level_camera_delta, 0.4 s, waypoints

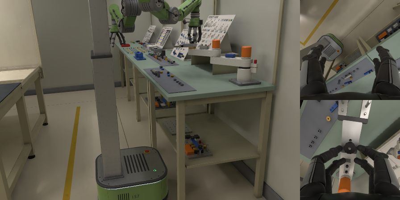R 294 175 1819, -1 100 0, 57 1 82, 35, tips 18 -26 147, 18 25 147, -18 18 145, -18 -19 145. L -266 204 2098, 0 100 0, 52 0 85, 126, tips 18 74 147, 18 -74 147, -18 -74 147, -18 74 147. Base. Camera 1196, -1 30 95, 100 4 0

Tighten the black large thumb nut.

R502499516500392500502t500499500i500502500m500508501r500492502 L500500500 B500500500
